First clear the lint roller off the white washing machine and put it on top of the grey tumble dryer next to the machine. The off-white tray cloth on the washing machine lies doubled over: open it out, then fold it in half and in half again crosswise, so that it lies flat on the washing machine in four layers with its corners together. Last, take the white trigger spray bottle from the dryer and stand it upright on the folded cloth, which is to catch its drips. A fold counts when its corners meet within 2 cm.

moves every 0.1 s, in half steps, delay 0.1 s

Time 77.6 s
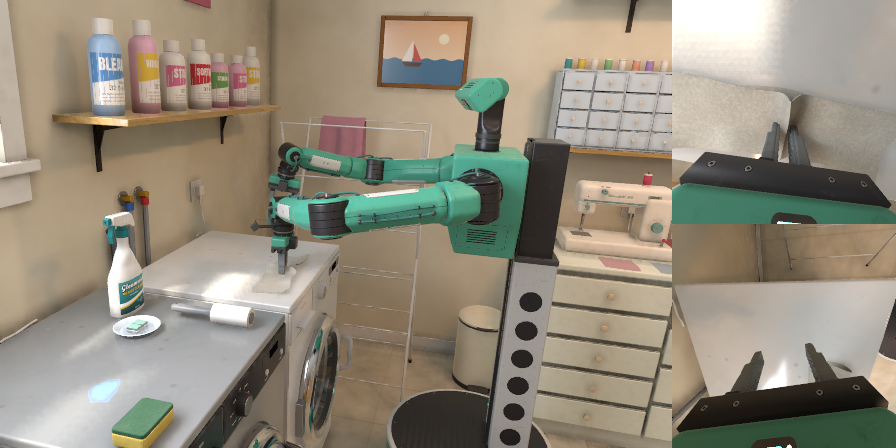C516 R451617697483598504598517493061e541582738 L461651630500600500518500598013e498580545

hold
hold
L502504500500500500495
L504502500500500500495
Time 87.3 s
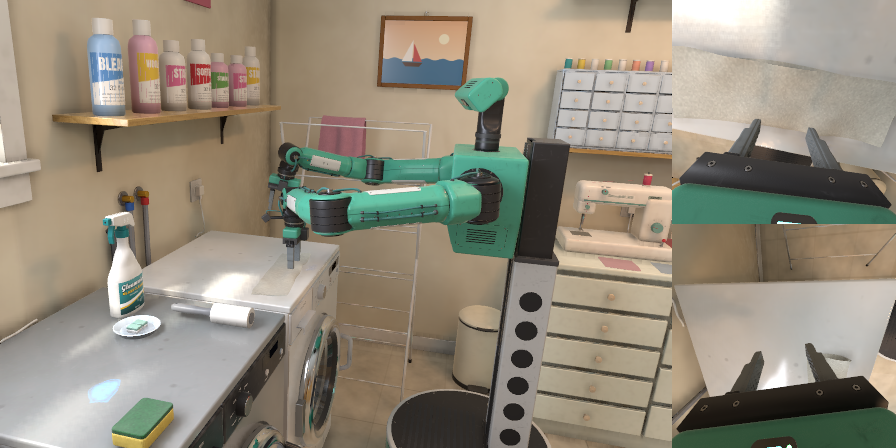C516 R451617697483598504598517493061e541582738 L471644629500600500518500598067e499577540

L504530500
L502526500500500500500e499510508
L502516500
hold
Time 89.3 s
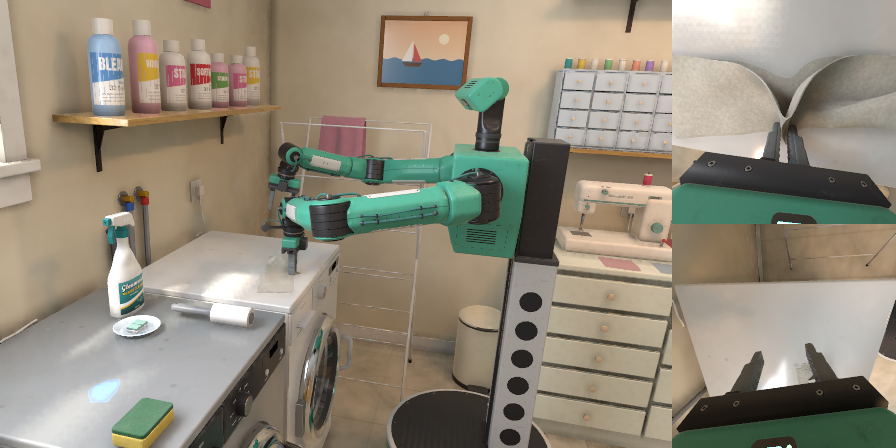C516 R451617697483598504598517493061e541582738 L469651629500600500518500598003e499580541

L504498500
L504496500
L502492500
L502488500
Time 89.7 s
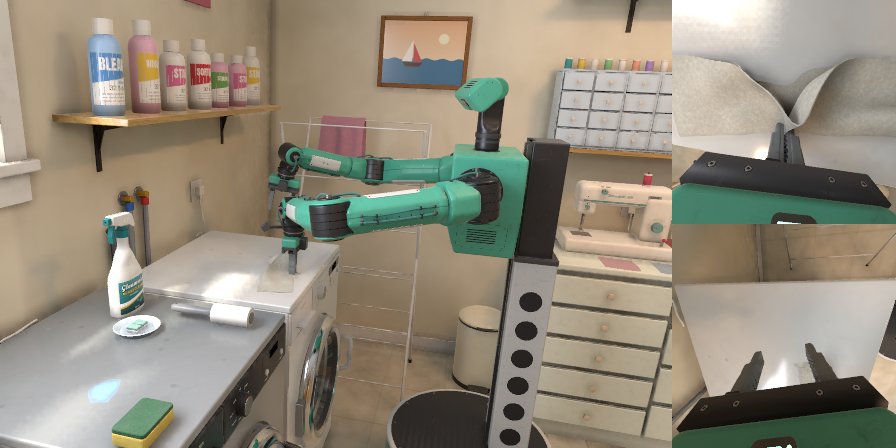C516 R451617697483598504598517493061e541582738 L469650629500600500518500598003e499580541

L502490500
hold
hold
hold
L502482500497500488500
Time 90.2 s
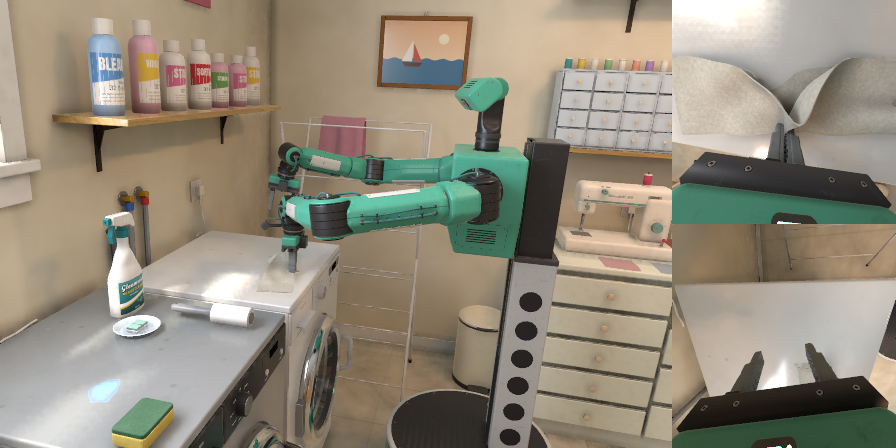C516 R451617697483598504598517493061e541582738 L469649629500600500518500598003e499579541

L502464500495500476500
L502456502495500470500
L502456502495500470500
L502452502495500470500
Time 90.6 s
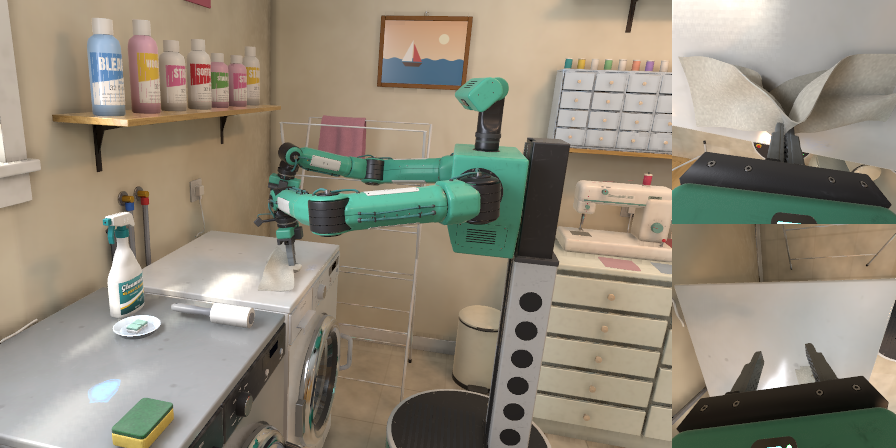C516 R451617697483598504598517493061e541582738 L469642629517598497518500598003e498578544

L504448502495500470500e492486539
L504446504495500468500e491484547
L502446504495500468500
L502450504495500472500
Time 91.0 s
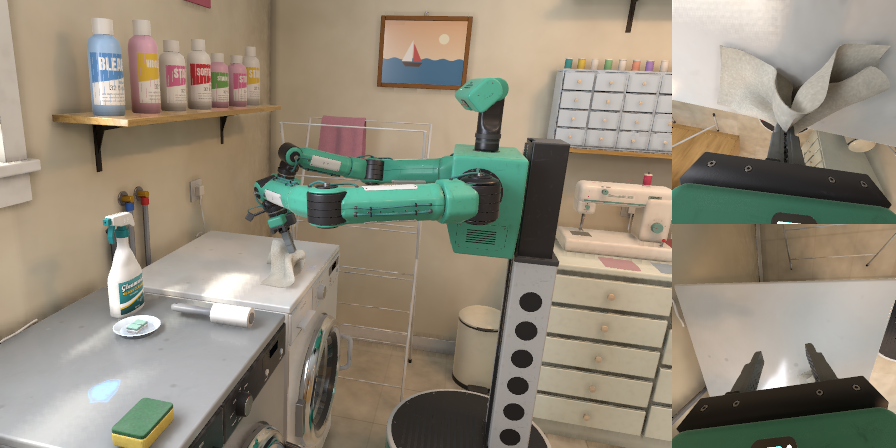C516 R451617697483598504598517493061e541582738 L469631630540591493518500598003e496574552

L504458504495500476500e498486538
L504476502e497488528
L502492500500500496500e500498514
hold
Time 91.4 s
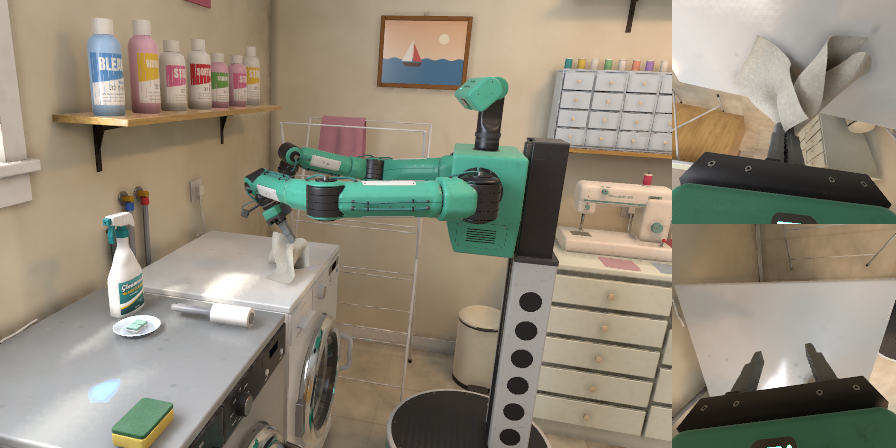C516 R451617697483598504598517493061e541582738 L470624630552585490518500598003e496572558

hold
hold
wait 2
L488494503502500516500
L475490507505500532500
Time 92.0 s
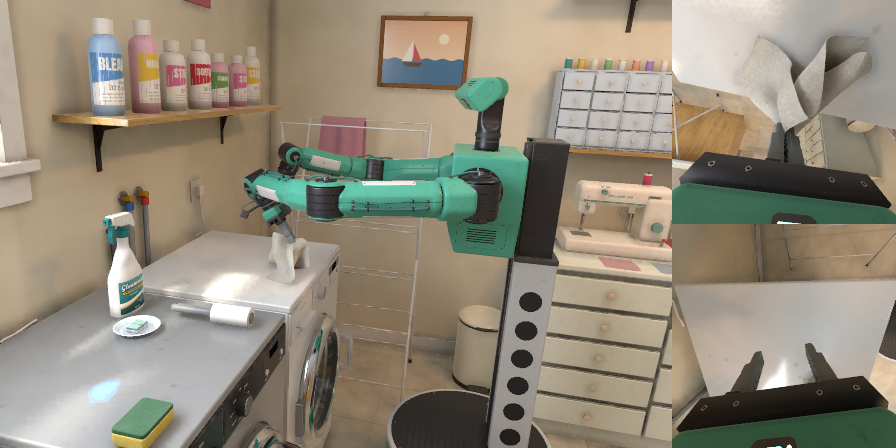C516 R451617697483598504598517493061e541582738 L470624630552585491518500598003e496572559

L471486507506500538500
L471486507506500538500
L470486505506500536500
L470486505506500536500e504476481
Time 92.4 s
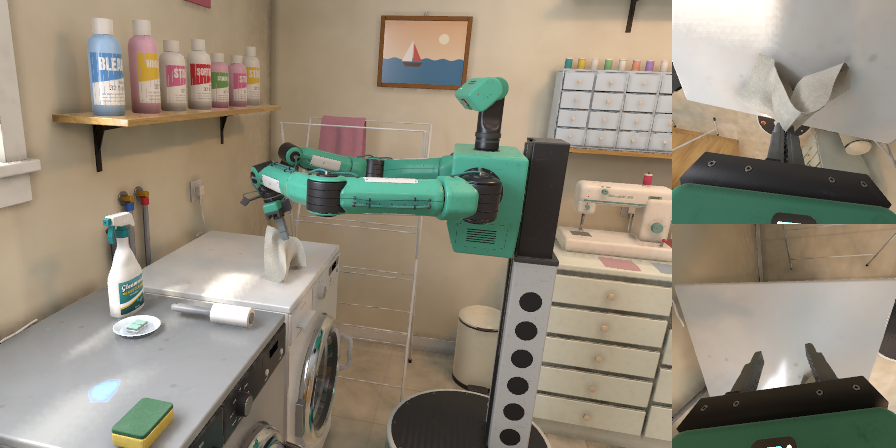C516 R451617697483598504598517493061e541582738 L463622632529596495518500598003e496567554

L471486507506500536500
L473484507506500534500
L485490506504500520500
hold
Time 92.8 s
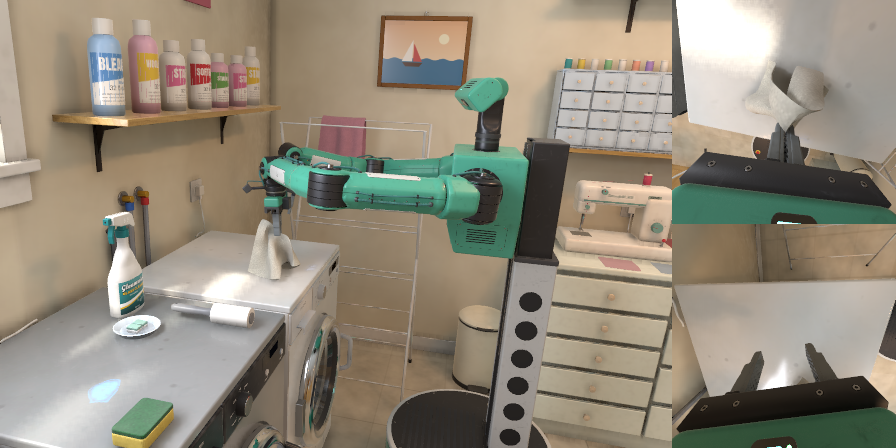C516 R451617697483598504598517493061e541582738 L456619634503600499517500598003e497562550

hold
hold
hold
L504498500500500502500
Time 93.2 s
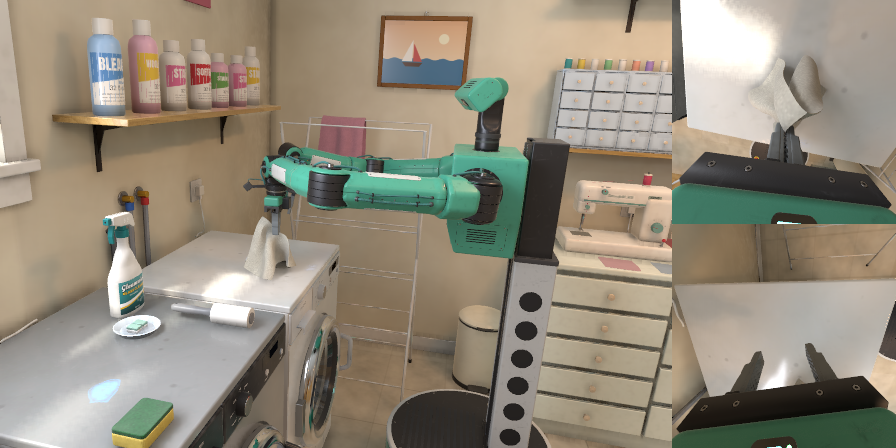C516 R451617697483598504598517493061e541582738 L455619634500600500518500598003e497562549

hold
hold
hold
hold
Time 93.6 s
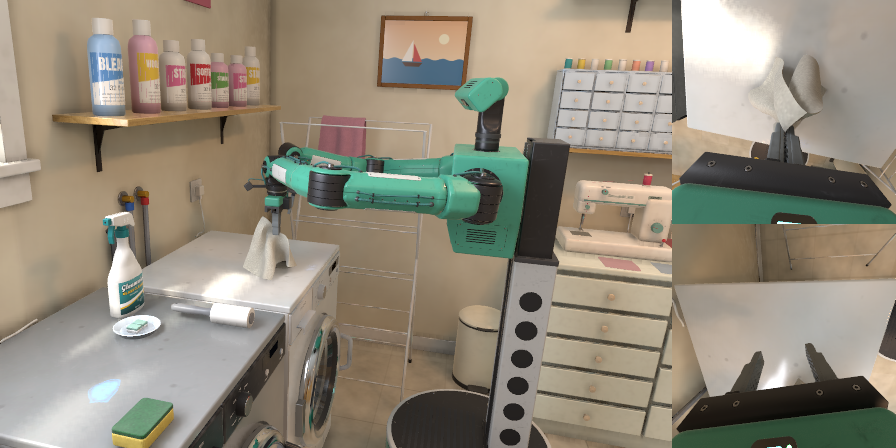C516 R451617697483598504598517493061e541582738 L455619634500600500518500598003e497562549

hold
hold
hold
hold
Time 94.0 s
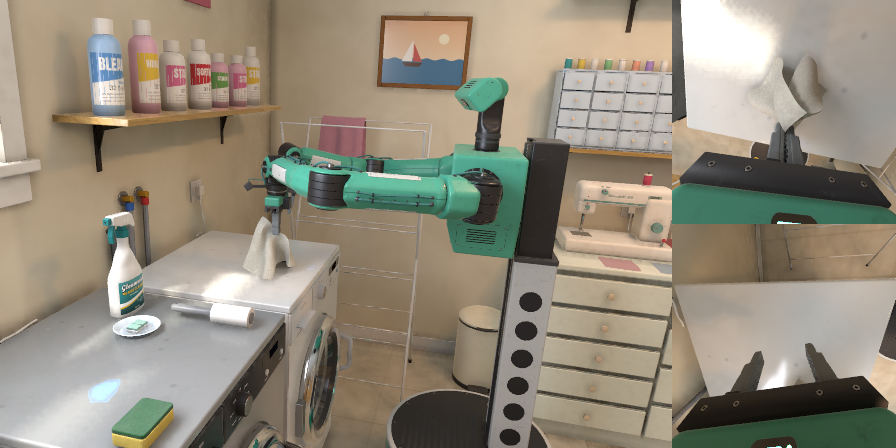C516 R451617697483598504598517493061e541582738 L455619634500600500518500598003e497562549

hold
L494510501500500502500
L486524502501500506500
L484530504501500508500
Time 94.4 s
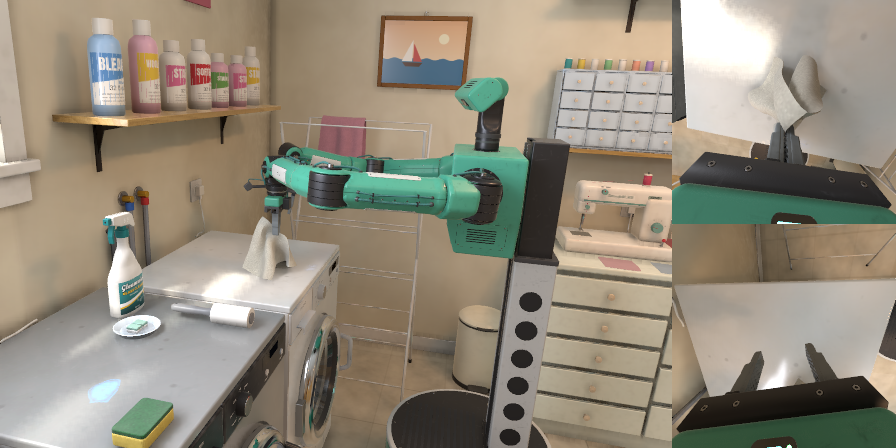C516 R451617697483598504598517493061e541582738 L455620634499600500518500598003e497563549

L486530504501500508500
L486528504501500506500
L486528504501500506500
L486530504503500508500
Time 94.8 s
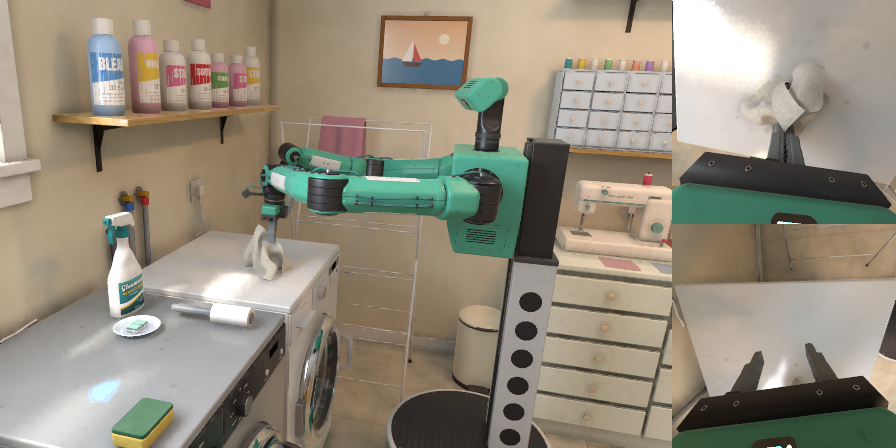C516 R451617697483598504598517493061e541582738 L451627635494600501517500598003e496566550

L486530504503500508500e499510508
L484528504501500506500e498510514
L484526504501500506500
L488526503501500506500
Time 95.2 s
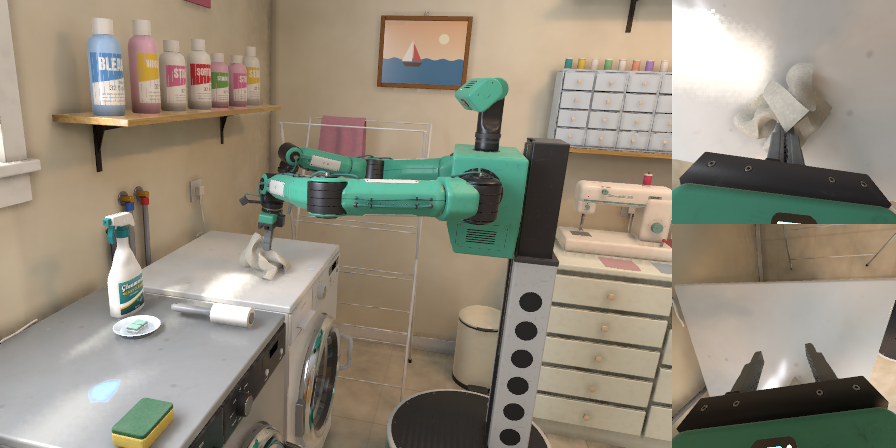C516 R451617697483598504598517493061e541582738 L447634636489599502517500598003e496568552

L490524501
L494514501500500502500
L498502500500500502500
hold
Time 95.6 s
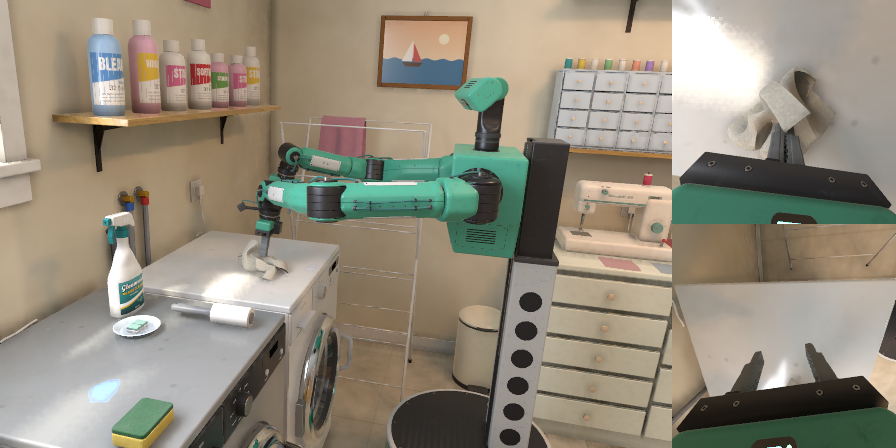C516 R451617697483598504598517493061e541582738 L445639636487599502517500598003e496571553

hold
R503500488502484500500 L508476495500500498500
R501502476506468499500 L511454493499500494500
R503502470508464499500 L513440491499500492500
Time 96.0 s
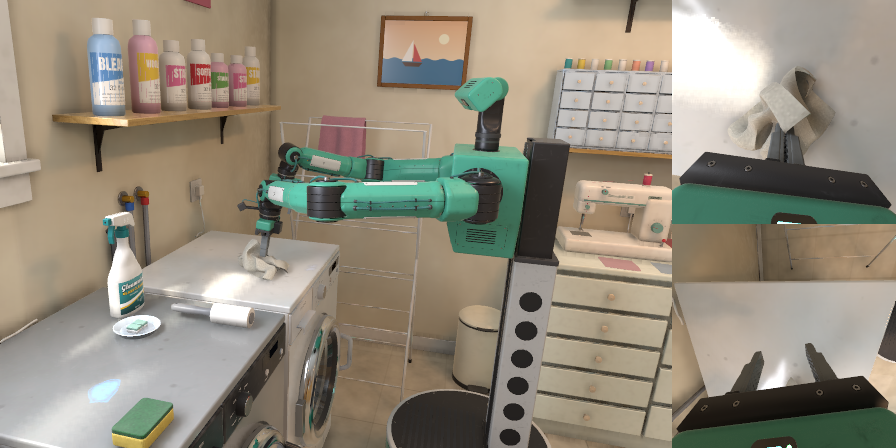C516 R451617696483598504598517498061e541582738 L445637636487599502518500598003e496571552

R503502472508464499500 L513436489499500492500
R503502472506464499500 L513434491499500490500e500468504
R503502472506464499500 L513434491499500490500
R503502474506464499500 L512436485497500490500
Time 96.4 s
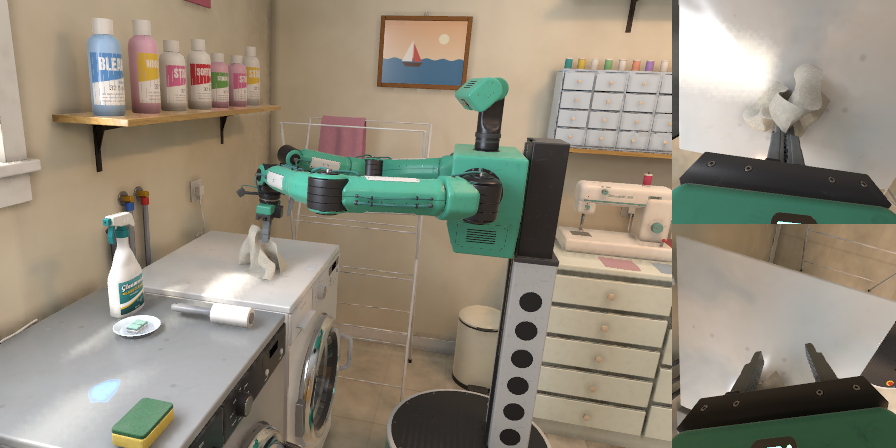C516 R451618690482598505595516526061e539582735 L447624634493600501518500598003e496564551

R503502472508464499503 L512442477499500490500
R501502472508464499500 L506462465507500493500
R501502472506464499500 L501482454513500494500
R503502470506464499500 L496500448518500496500
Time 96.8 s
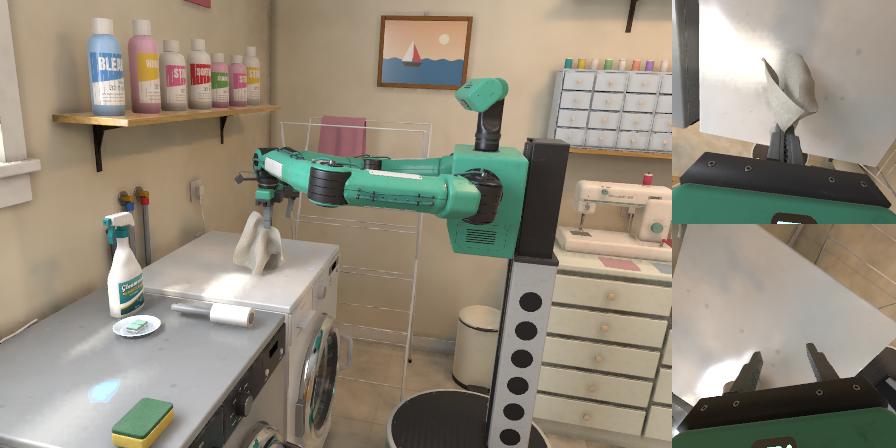C516 R451619684482598505584513552064e538581732 L449612629500600502518498598003e498560546

R503502472508464499500 L495510450516500498500e514518444
R503502474508466499500 L495514452516500498500e514520448
R503502474506466499500 L495518456516500496500e515522454
R503504474506464499500 L495526458518500496500
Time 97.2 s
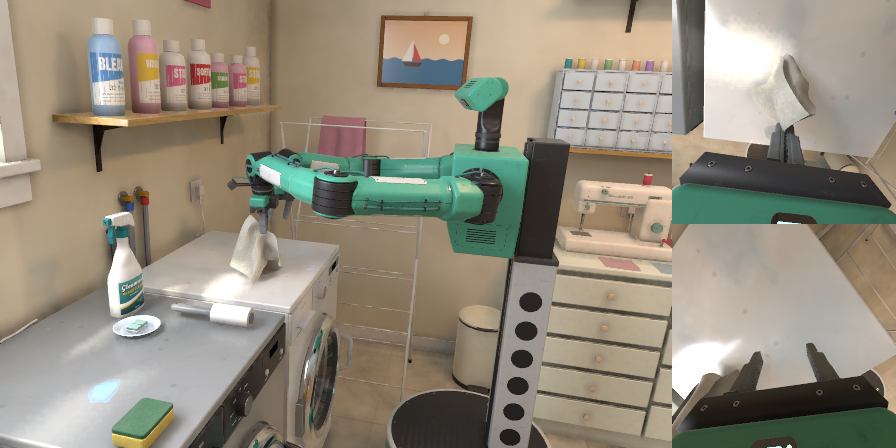C516 R451620677481598505567509574064e536580729 L447614618502599515518485597003e501564533

R501504474506464499500 L496528462518500496500
R501502472506464499500 L496530464518500498500
R503502472506464499500 L496530466518500498500
R503500474506464499500 L498530466516500498500
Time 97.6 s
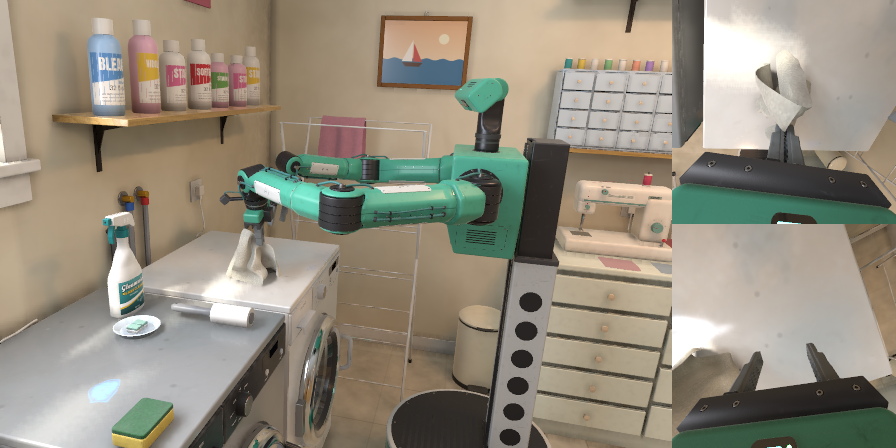C516 R451622671481598505544504590064e535580726 L446620609505596528517471594003e505570522

R504500477506468499500 L496530466518500496500
R503500488504482500500 L496530466518500496500
R504500496502494500500 L496530466518498498500
L499528470516500498500
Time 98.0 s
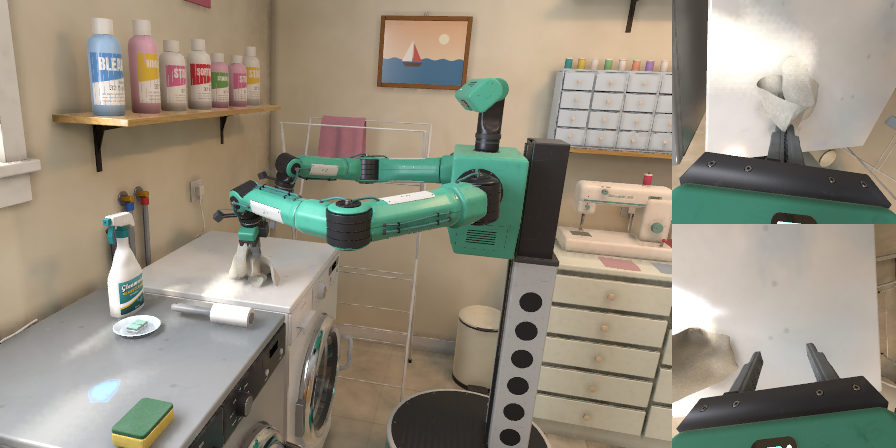C516 R451622666480598505524500597064e533579723 L444628601508591541516458590003e509577515

L499522476512500499500
R502498504 L499510488
L502502496502500500500
hold
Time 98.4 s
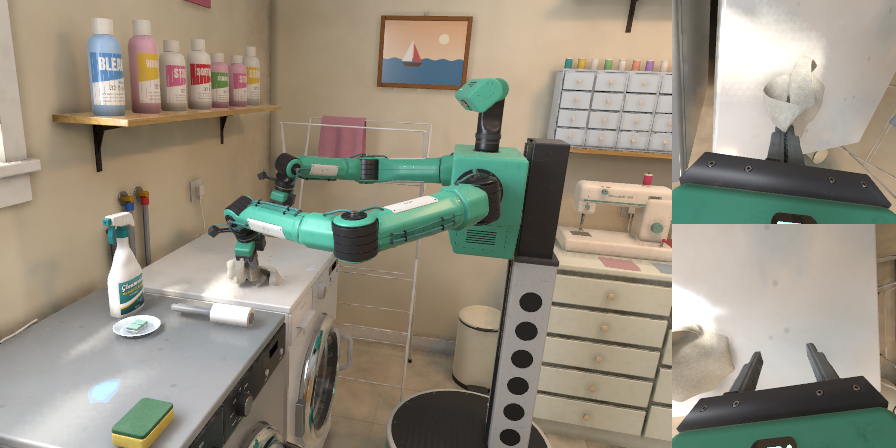C516 R451622666480598505523500597064e533579723 L443633596508587549515450585003e512581510

hold
hold
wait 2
L502496504
hold
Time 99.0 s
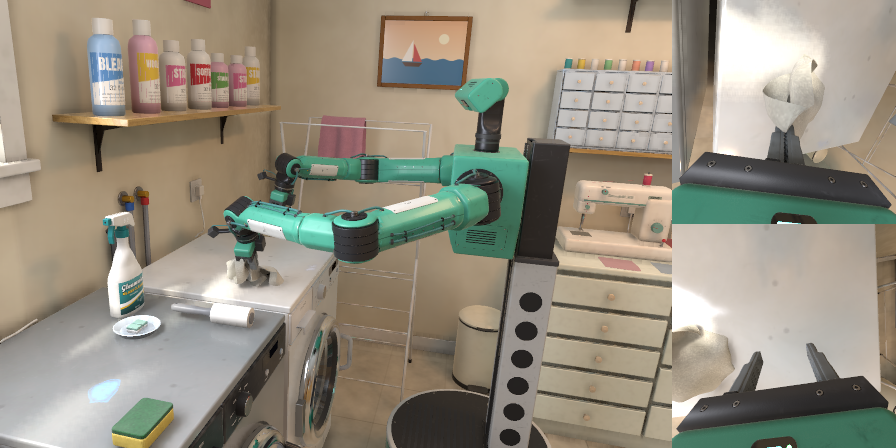C516 R451622666480598505523500597064e533579723 L443633596509587549515450585003e513581510

hold
hold
hold
L501510494
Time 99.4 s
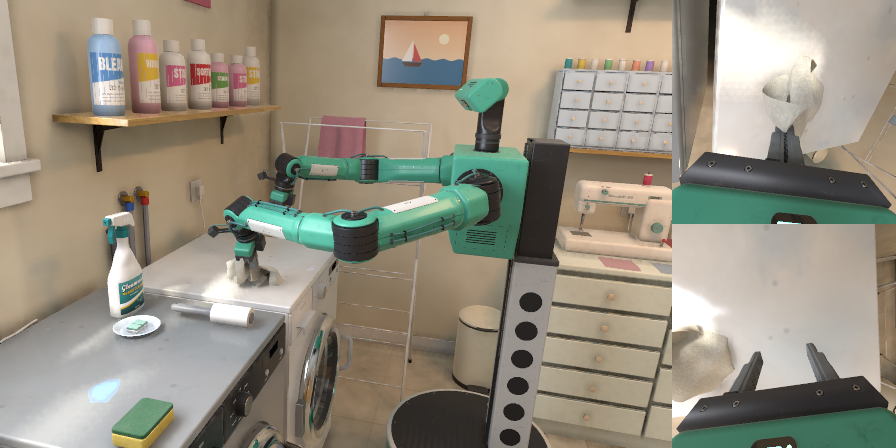C516 R451622666480598505523500597064e533579723 L443633596509587549515450585003e512581510

L500524486
L498528484e500506502
L498522486500500500525
L501508492
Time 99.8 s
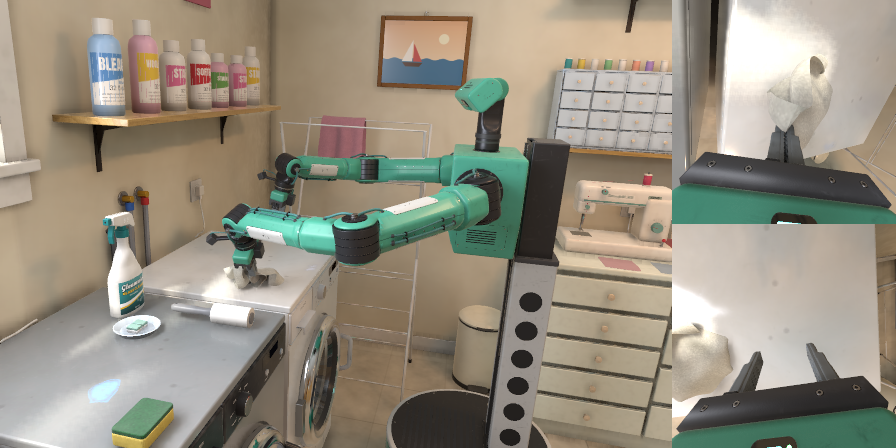C516 R451622666480598505523500597064e533579723 L442638593509587549515450585003e513582510

R504498504 L502498496500500500540
L502490496500500500529
L501486494
L499474490
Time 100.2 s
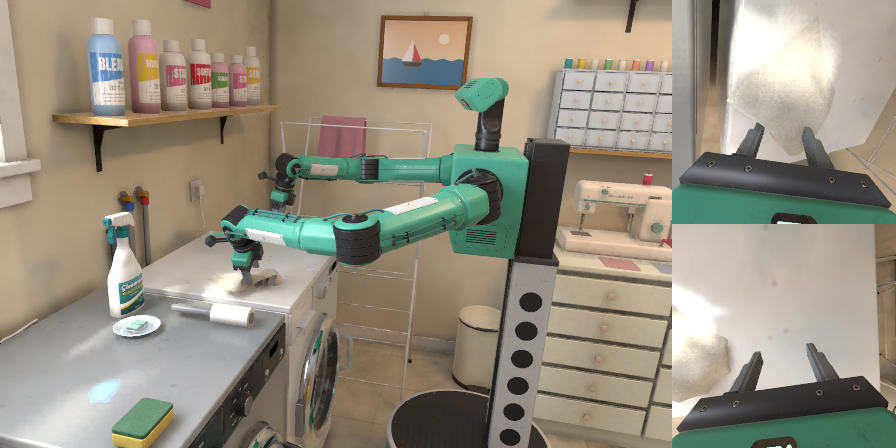C516 R451622666480598505523500597064e533579723 L442638591509586549515450585055e513582509

L498458486
L498440486498500502500
L501430492494500503505
L502438504482500502500
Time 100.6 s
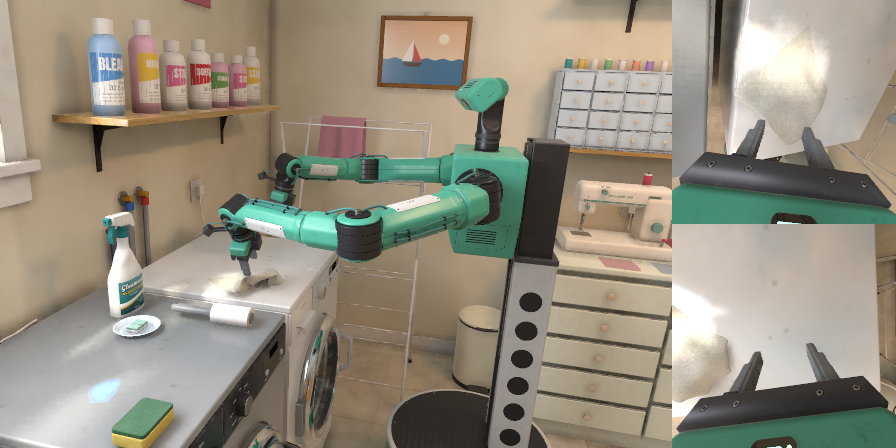C516 R451622666480598505523500597064e533579723 L441628588508587549515451586060e514579508

L506452515472500503504
L509462527468500505500e470456539
L510464533466500506500
L509468529472500505500
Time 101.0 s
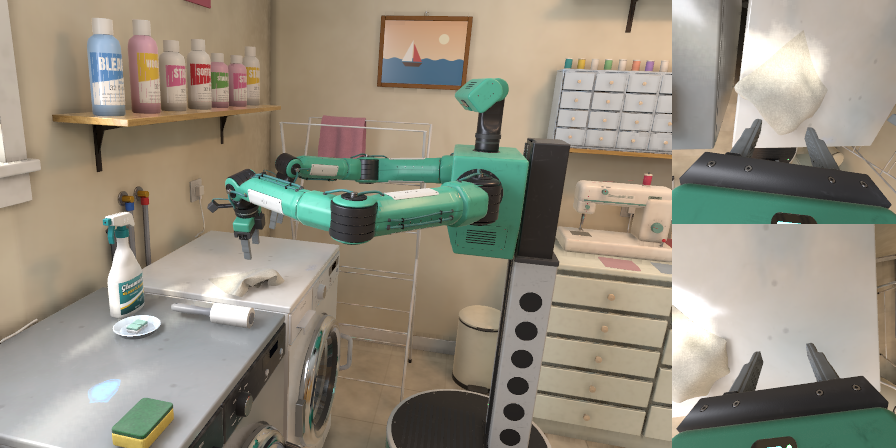C516 R451622666480598505523500597064e533579723 L442618592505595530517470594064e511571512

L509474523478500504500
L506486513488500501500
L503494506496500500503
hold
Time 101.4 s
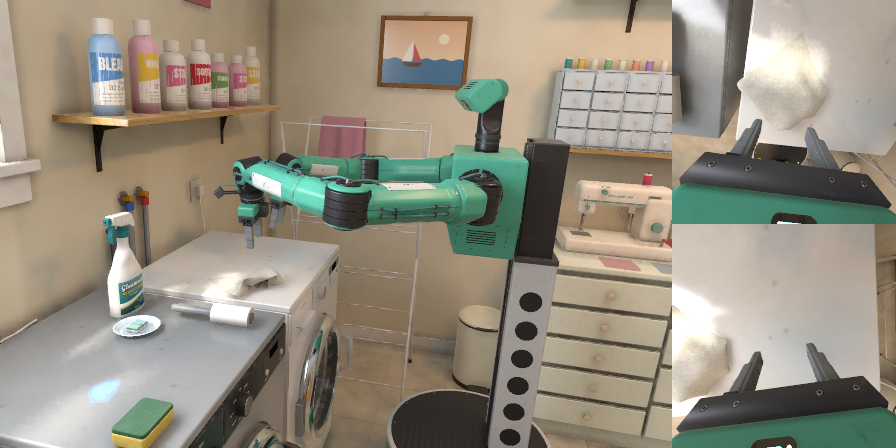C516 R451622666480598505523500597064e533579723 L443614596503598517517483597065e507565519

hold
hold
hold
L487510509501514506500
L470524517499526510497
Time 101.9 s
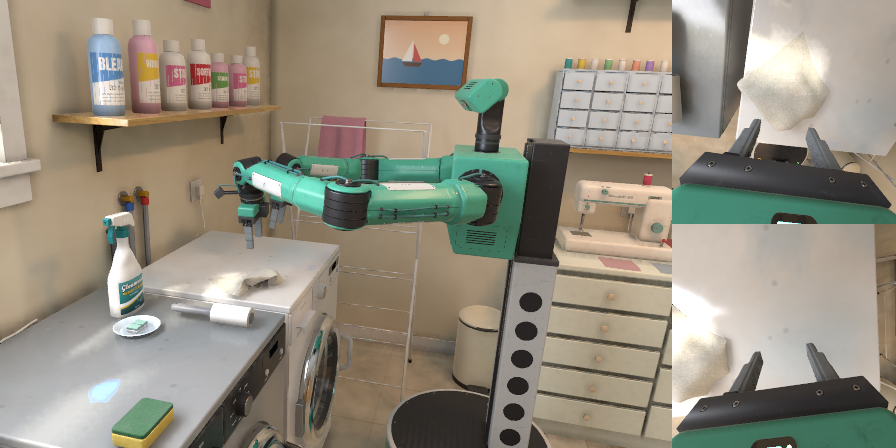C516 R451622666480598505523500597064e533579723 L443614596502598517518483597067e507565519

L458532521497532512500
L454534523498534514500
L456536523500536516500
L456534523500536516500
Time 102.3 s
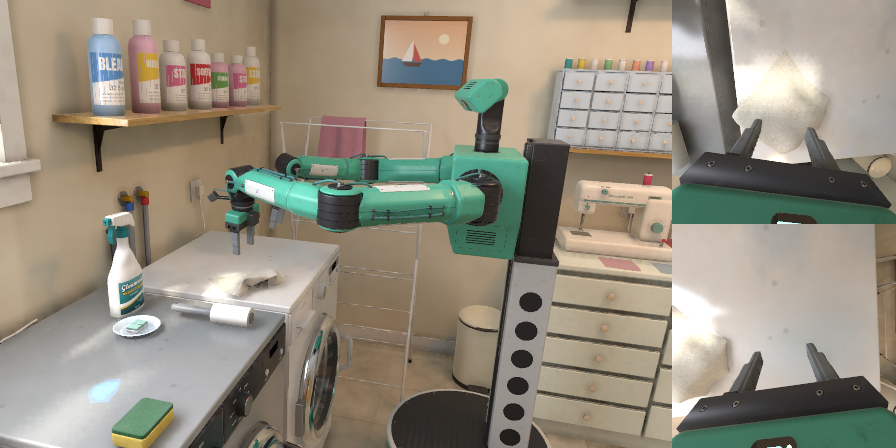C516 R451622666480598505523500597064e533579723 L433622601498599516543486589064e503569526

L456534521500534516500e483516544
L456532523500534516496e483512546
L456534523498536516500
L458534523498534516500
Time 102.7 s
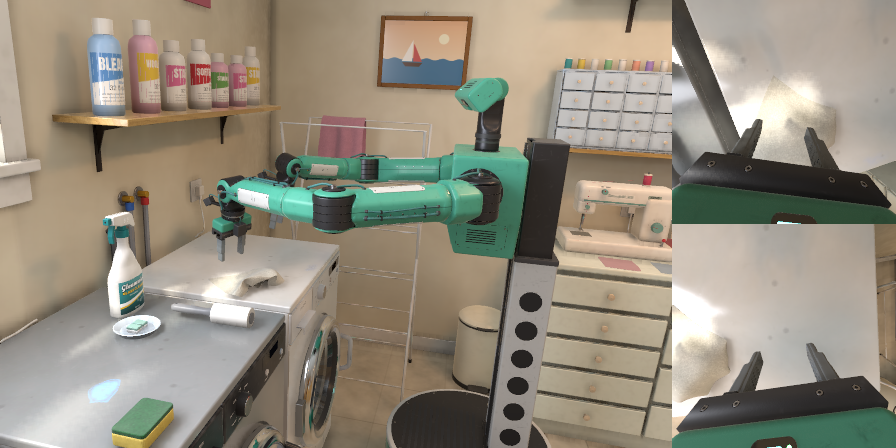C516 R451622666480598505523500597064e533579723 L423630606491598518567492574060e500572534

L460528520500530514500
L470522515499524512500
L485512510499514506500
hold
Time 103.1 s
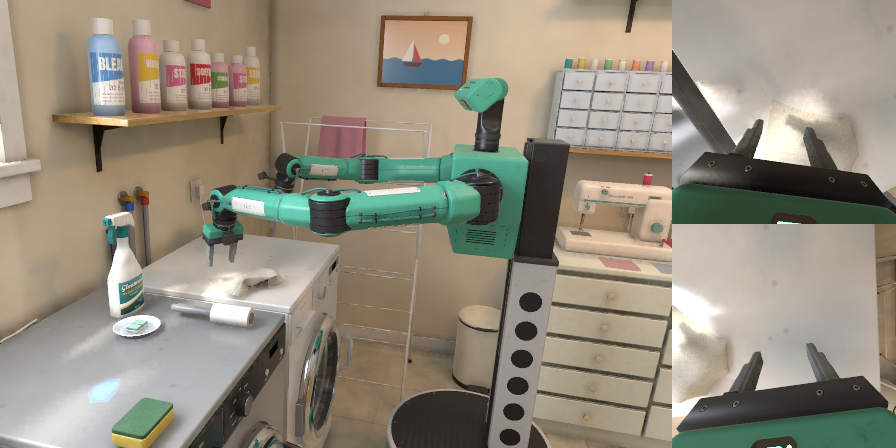C516 R451622666480598505523500597064e533579723 L415637610486597520581500558060e498576542

L502496500500500502500
hold
hold
L500514502
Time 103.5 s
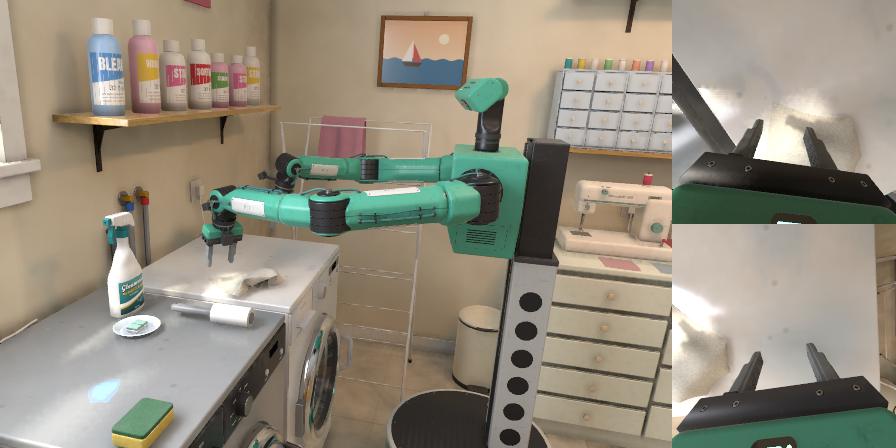C516 R451622666480598505523500597064e533579723 L414636610486597520582500558060e498577543

L498532504502500498500
L498542504
L496542504502500498500
L498534502
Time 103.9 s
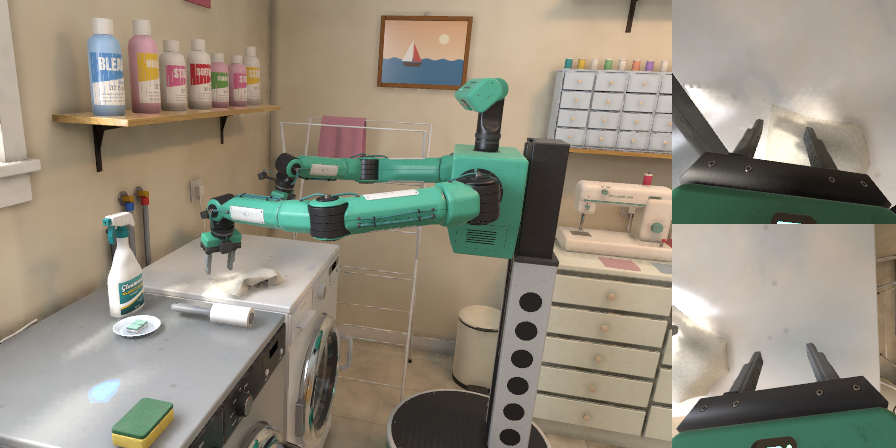C516 R451622666480598505523500597064e533579723 L413644610487597521582498558060e498580545

L502526502
L504522502
L504518502
L502508502
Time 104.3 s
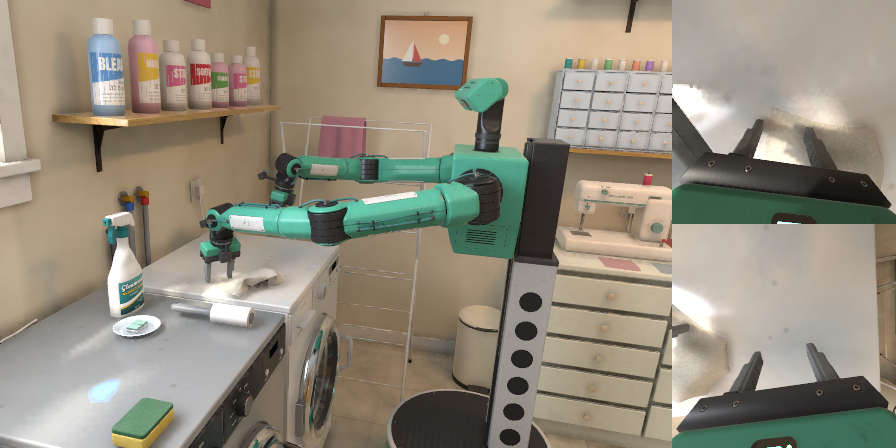C516 R451622666480598505523500597064e533579723 L413650611488597521582498558060e498584547

L502506500
hold
hold
L506504503500500500489
L511504507498500500479
